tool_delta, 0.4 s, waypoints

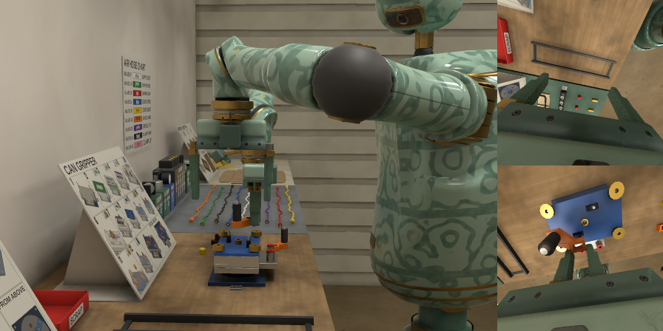R 15 250 1140, 0 100 0, 7 0 100, 23. L -28 152 891, -1 100 -1, 100 1 -5, 108. Base. Camera 384, 0 12 99, 100 0 0

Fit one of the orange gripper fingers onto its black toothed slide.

R500498529501500498477 L500500500
